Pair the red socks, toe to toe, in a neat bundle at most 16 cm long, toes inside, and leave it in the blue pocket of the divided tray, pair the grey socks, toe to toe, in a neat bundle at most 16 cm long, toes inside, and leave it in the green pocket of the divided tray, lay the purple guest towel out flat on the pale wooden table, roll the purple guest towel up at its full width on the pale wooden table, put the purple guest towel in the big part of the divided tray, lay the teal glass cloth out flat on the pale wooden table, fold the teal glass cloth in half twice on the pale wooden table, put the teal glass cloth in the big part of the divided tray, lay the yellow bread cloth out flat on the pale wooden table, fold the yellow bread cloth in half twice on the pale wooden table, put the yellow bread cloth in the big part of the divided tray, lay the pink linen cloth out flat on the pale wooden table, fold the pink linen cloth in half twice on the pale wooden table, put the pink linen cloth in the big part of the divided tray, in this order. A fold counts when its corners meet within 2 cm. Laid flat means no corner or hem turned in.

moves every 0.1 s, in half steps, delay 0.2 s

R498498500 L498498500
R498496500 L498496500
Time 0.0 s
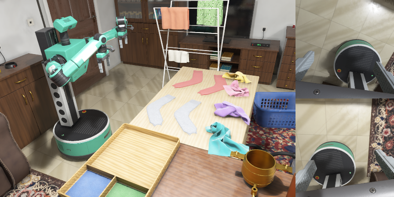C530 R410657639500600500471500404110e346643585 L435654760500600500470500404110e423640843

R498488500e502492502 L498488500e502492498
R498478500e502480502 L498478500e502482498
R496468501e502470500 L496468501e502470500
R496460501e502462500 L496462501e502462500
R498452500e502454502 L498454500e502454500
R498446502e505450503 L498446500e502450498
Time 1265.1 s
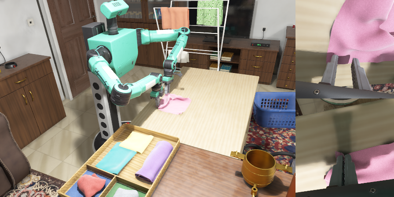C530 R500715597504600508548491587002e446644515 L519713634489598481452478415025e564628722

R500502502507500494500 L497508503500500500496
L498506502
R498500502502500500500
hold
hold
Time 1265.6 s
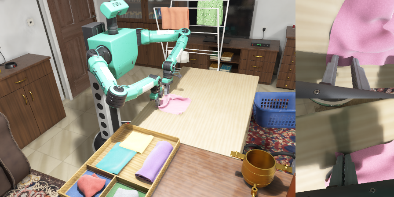C530 R500716597509598515547483586002e443645514 L519716634490598482452479415024e564629721

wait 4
R500498502
hold
hold
hold
R498500502
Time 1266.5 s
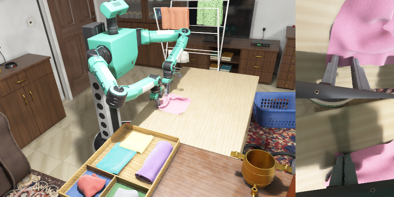C530 R500715597508598515547482586002e443645514 L519716634490598482452479415024e564629721

R498502502 L498500500
R498504502
R498504500
L498502500
hold
R498502502500500500514
R501500506500500500508 L498500500
R502502508500500500505
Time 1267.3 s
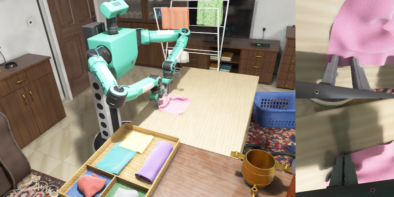C530 R501716598509598515547482586015e443645514 L519716634490598482452479415024e564629721

R504500511
R500500508500500500510 L496502501
R495500503 L495500503
R487500497 L493500504
R484498493 L493502504
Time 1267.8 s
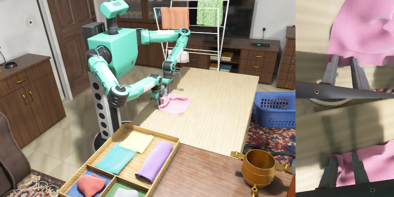C530 R501715599509598515547483587026e445645515 L518716634490598482452479415024e564629721

R484500491 L493500504
R484502491 L493500504
R484502491 L493502504
R484502491 L493500504
R486504491 L491500504
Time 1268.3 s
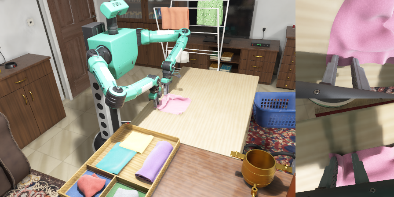C530 R498715597509598515547482586026e441645513 L517716635490598482452479415024e564630721

R486504491 L491502504
R483504489 L493500504
R483504489 L493500504
R484504491 L493502504
R484504491 L493500504
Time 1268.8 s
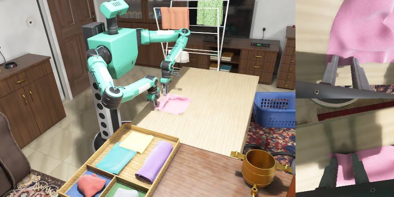C530 R494715595509598515547482586026e437645511 L516716636490598482452479415024e564630722

R483504489 L493500504
R483504489 L492502502
R484504491 L493500504
R484504491 L493500504
R483504489 L493502504
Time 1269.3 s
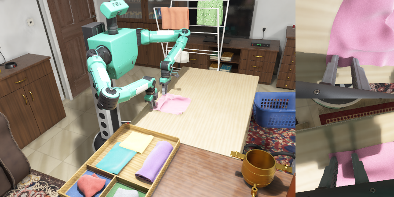C530 R491715592509598515547482587026e432644510 L514716636490598482452479415024e564630722

R483504489 L493500504
R486504491 L493500504
hold
hold
hold
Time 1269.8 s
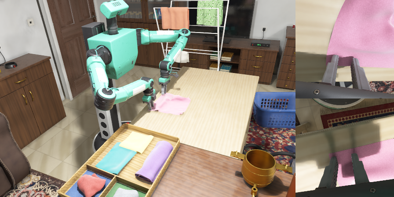C530 R488715590509598515547482586026e428644508 L513716637490598482452479415024e563631722

R498492500
R496484501497500503500
R498468500495500503500
R504456499493500506504
R522448499491500506500
R540448498491500506504
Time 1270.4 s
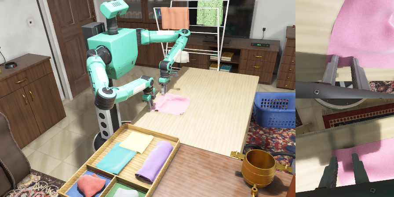C530 R488711590507599513547485587028e431641508 L513716637490598482452479415024e563631722

R562446495491500504500
R578444490491500504504e567460525
R587442487491500506500e569456526
R589444487491500506504
R585450488493500504500
